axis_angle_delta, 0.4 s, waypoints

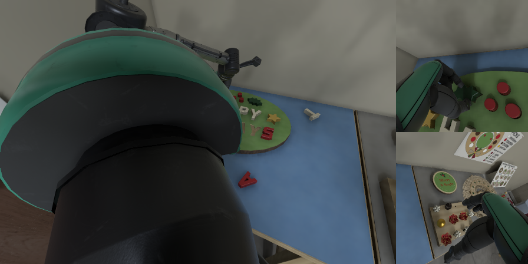R 426 67 381, 0 0 -100, 100 0 0, 96, tips 15 -12 123, 21 106 124, 4 106 125, -13 107 122, -28 104 102. L 340 652 38, -1 1 -100, -10 -100 -1, 12, tips 15 -28 124, 15 -65 125, 7 -45 63, -10 -43 56, -22 -42 51. Base. Head 71 47. Camera 61 76 499, 16 64 -75, 94 -33 -8

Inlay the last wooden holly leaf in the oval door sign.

right position: 0.0 0.0 0.0
left position: 0.0 0.0 -0.5; gripper: 1.4; thumb: 0.0 0.2 0.0; index: 0.0 -0.2 0.0; middle: 0.0 0.0 0.0; ring: 0.0 0.0 0.0; little: 0.1 0.0 0.0
base: 0.0 0.0 0.0
